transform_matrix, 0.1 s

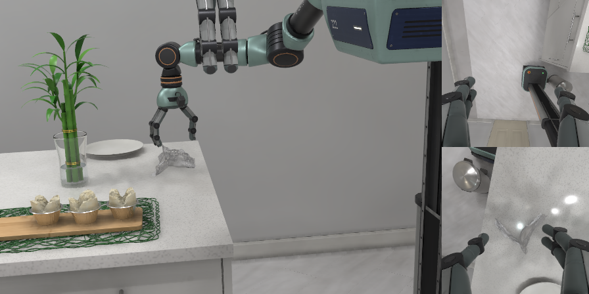R 435 -584 1012, 0 0 -100, 94 34 0, 88, tips 0 -53 146, 12 52 147, -12 52 147. L 411 361 1341, 0 0 -100, 0 -100 0, 126, tips 0 75 145, 12 -74 147, -12 -74 147. Camera 485 1097 1415, -10 -96 -25, -99 12 -4
right matrix: -0.342 0.940 -0.004 0.435 0.940 0.342 0.001 -0.584 0.002 -0.004 -1.000 1.012; gripper: 0.088; thumb: 0.000 -0.053 0.146; index: 0.012 0.052 0.147; middle: -0.012 0.052 0.147
left matrix: 1.000 0.000 -0.002 0.411 0.000 -1.000 0.001 0.361 -0.002 -0.001 -1.000 1.341; gripper: 0.126; thumb: 0.000 0.075 0.145; index: 0.012 -0.074 0.147; middle: -0.012 -0.074 0.147

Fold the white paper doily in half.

right matrix: -0.311 0.950 0.008 0.434 0.950 0.311 0.004 -0.584 0.001 0.009 -1.000 1.012; gripper: 0.090; thumb: 0.000 -0.054 0.146; index: 0.012 0.053 0.147; middle: -0.012 0.053 0.147
left matrix: 1.000 0.000 -0.001 0.411 0.000 -1.000 0.000 0.361 -0.001 0.000 -1.000 1.341
